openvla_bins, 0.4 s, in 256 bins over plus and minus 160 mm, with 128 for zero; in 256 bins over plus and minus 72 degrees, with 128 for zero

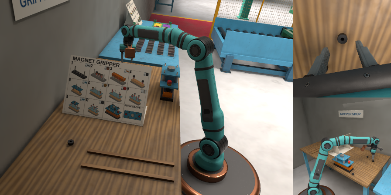R -144 -267 1721, -11 85 52, 98 0 20, 57. Base. Camera 745, 11 -85 -52

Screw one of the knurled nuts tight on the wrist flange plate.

124 152 145 128 128 128 104 128 128 128
